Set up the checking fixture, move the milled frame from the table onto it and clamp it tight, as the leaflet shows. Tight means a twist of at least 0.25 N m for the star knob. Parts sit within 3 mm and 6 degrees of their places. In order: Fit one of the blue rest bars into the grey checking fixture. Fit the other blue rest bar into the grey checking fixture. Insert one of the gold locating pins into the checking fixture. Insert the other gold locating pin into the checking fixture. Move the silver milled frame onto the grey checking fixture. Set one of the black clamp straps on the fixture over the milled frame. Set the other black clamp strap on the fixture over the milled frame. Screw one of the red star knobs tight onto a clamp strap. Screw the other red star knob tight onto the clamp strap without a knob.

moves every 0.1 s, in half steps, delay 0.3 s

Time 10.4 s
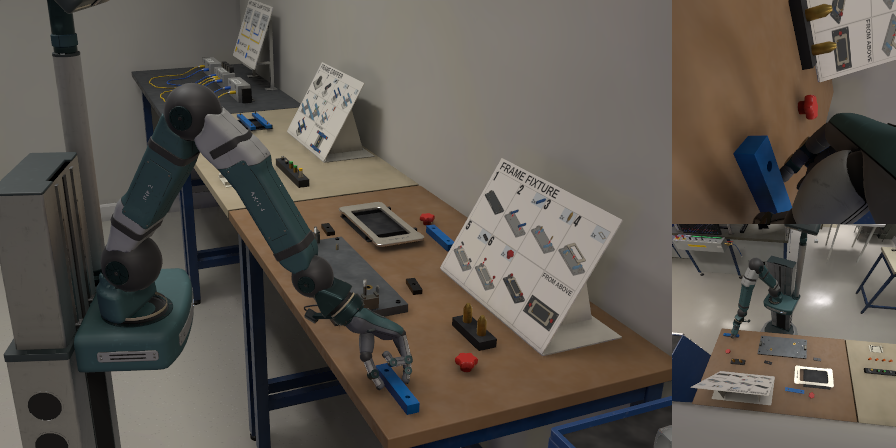C522 R524700545520582447594500534021t515522624i515572625m506543574e438584576

Ri500496500
Rt500504500i500496500
Ri500496500
Rt500503500i500501500
Rt500503500i500501500
Rt500504500
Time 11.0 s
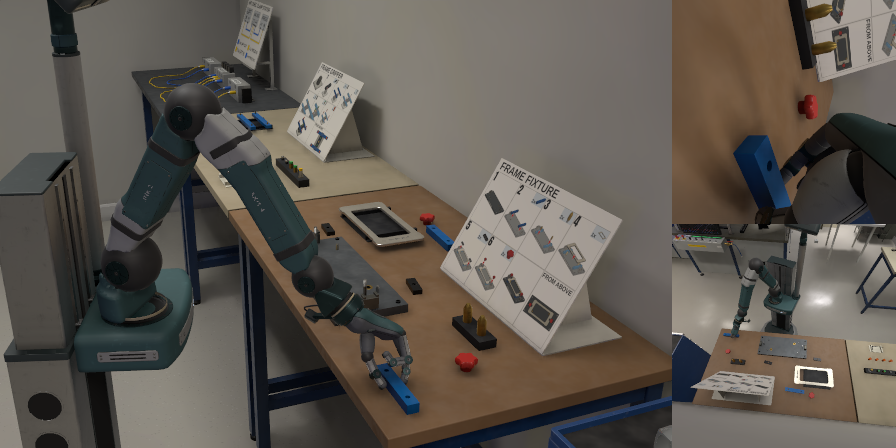C522 R524700545520582447594500534013t515528624i515567625m506543574e438584576

Rt500503499i500495499
Rt501513496i502485496m500500497
Rt503522491i504476491
Rt503525490i505474490m500500497
R500498500t503526490m500500497
R500494500t502525490m500500497
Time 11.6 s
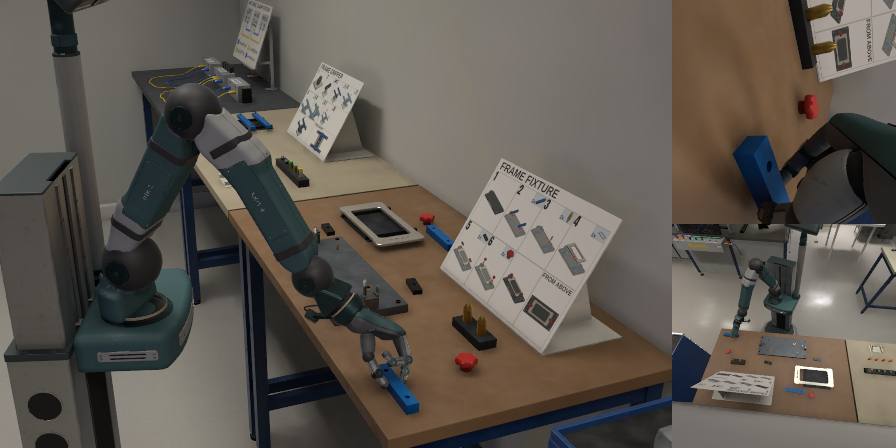C522 R524700545520582447594500534007t516532623i516565625m506544572e438584576

R499490502i498474489m500500497
R500476509500498500500t503524490m500500497
R504462520498496499500
R506456537500490500500t507525490i503475490m500500497
R510454556500486500500
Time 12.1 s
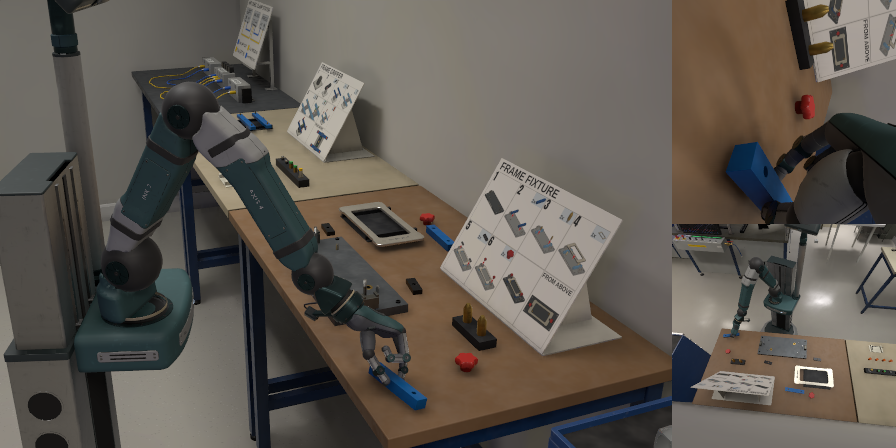C522 R524696546520582447594500535007t514532623i516565625m506544567e435582577

R514454579500482500500m500500497
R516456593500480500500
R517458600500478500500
R516460602500478500500m500501499
R511466604500478500500
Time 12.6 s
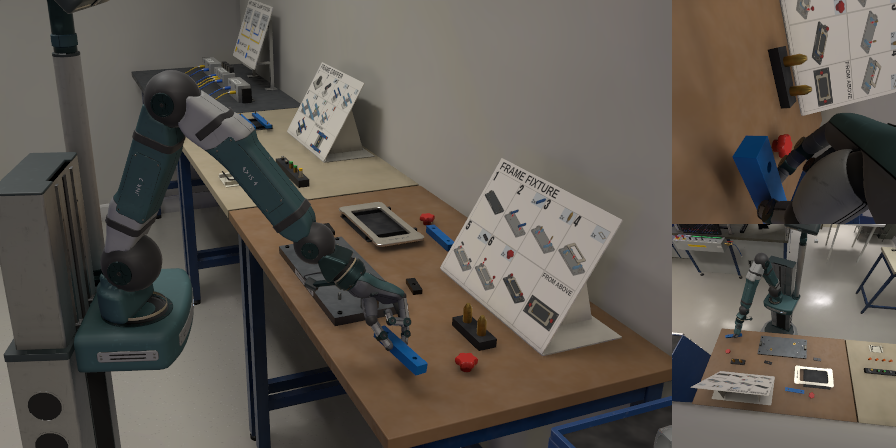C522 R527685562527582449588500547007t516532624i520565625m507544564e427579583

R502472606500476500500
R494478609500476500500
R490486609502476501500
R485490611502476501500
R482492612501476498500t505525490i500474490
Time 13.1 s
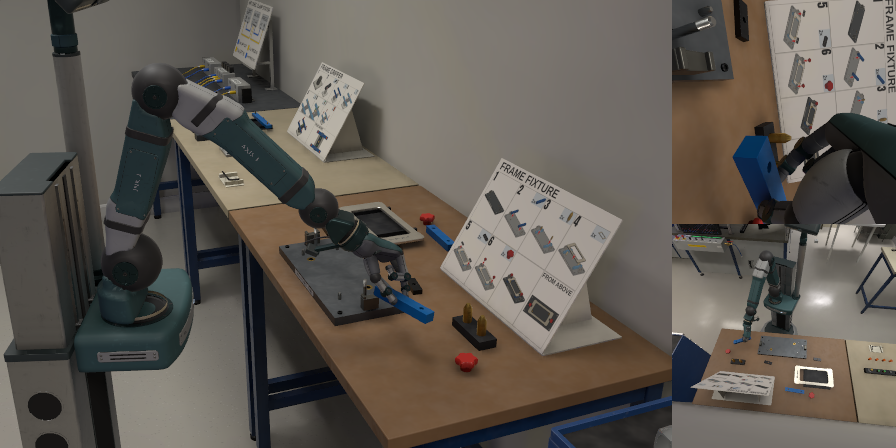C522 R529676593538582457574501567007t516532624i520565625m507545563e421577588

R480494611501476498500
R479494613502476501500
R476494611502476501500t506526489i494474488
R468494609500474500500
R455496603500476500500t509526490i494474488
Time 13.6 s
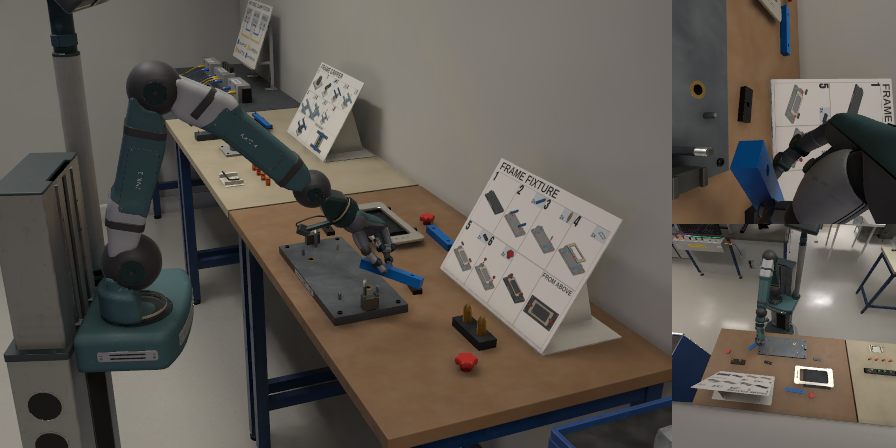C522 R524674621547582467558500582006t515532623i527563625m507545563e418576592

R446498598502476501500
R437500594500476500500i499475489
R432500591500474500500t501526489i504478491
R430500590502474501500
R430500590502474501500t495524490i504477491
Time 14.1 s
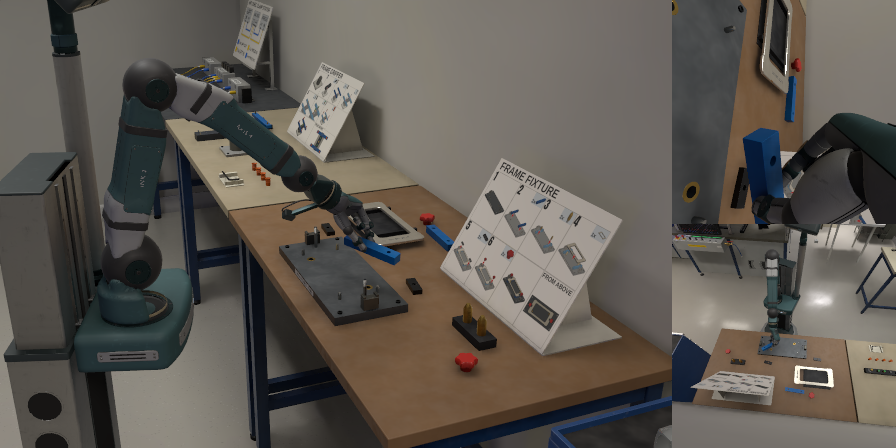C522 R512674647553582478538501593006t526533624i515564625m507545563e415576595

R429500592502474501500
R430500590502474501500t494523491i504475490
R428500589502474501500
R428500589502474501500
R426500588502474501500t494523491i505475490
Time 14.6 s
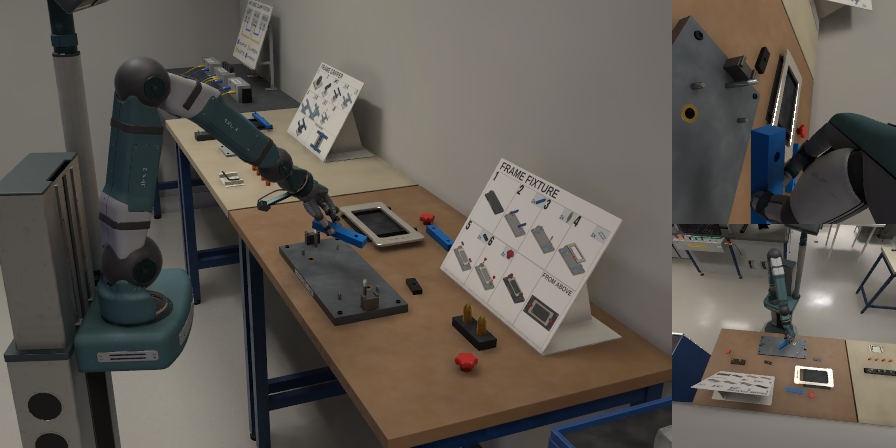C522 R496674668557582489517501598006t525534623i515565625m507545563e412576597

R424500585500476500500
R418500578500476500500
R413500570502476501500
R405502560502476501500
R398502552500474500500
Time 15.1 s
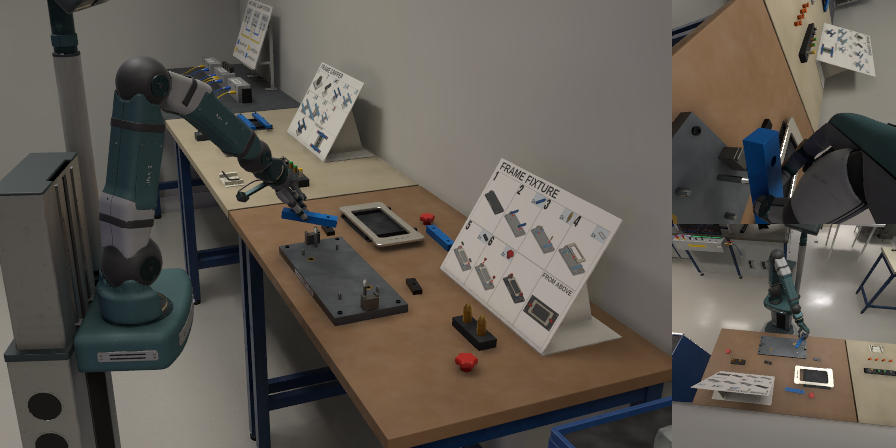C522 R475673692557582504492501600007t518532624i519565625m507545563e411576602

R395502548500474500500
R394502545502476501500t503525490i501474489
R394502545502476501500
R393502544500474500500
R393502540499476502500t506524490i497474488
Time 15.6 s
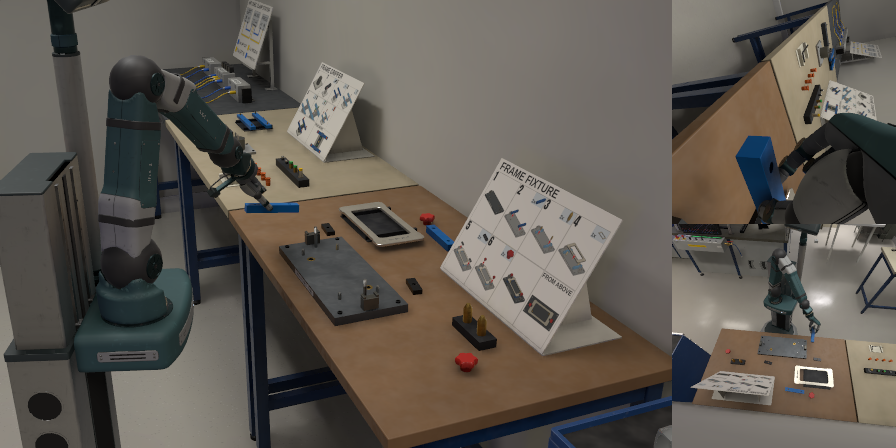C522 R451674704556582515472501596007t516533624i520565625m507545563e407576603

R392502533499476502500
R390502523502476501500t509524490
R386502517502474501500t506526489i505476490
R386502512500474500500
R386502508500476500500t499526489
